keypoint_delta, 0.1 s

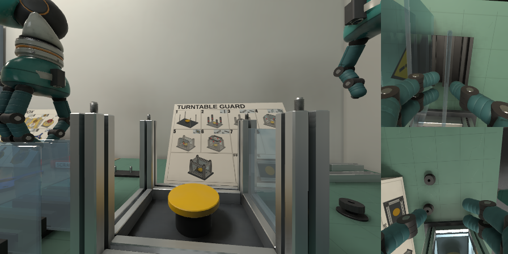R 303 -68 201, 1 100 -1, -10 0 -100, 43, tips 0 -30 145, 12 30 146, -12 30 147. L -283 26 241, 0 100 0, 9 0 100, 12, tips 0 15 145, 12 -14 147, -12 -14 146. Base. Head 6 0. Camera 172, 0 0 100, 100 0 0

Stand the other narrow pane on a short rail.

R500500500500500504499500495t500500500i500500500m500500500 L500500501502500506501500497t500500500i500499500m500499501 B500500500
